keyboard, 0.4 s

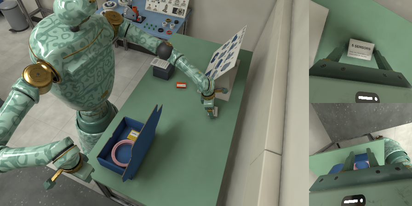R -265 754 254, 1 100 0, -90 1 43, 36. L 325 928 687, 35 93 -8, -24 0 -97, 88. Base. Camera 1726, 0 78 62, 100 1 0

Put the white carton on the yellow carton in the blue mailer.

L> x6
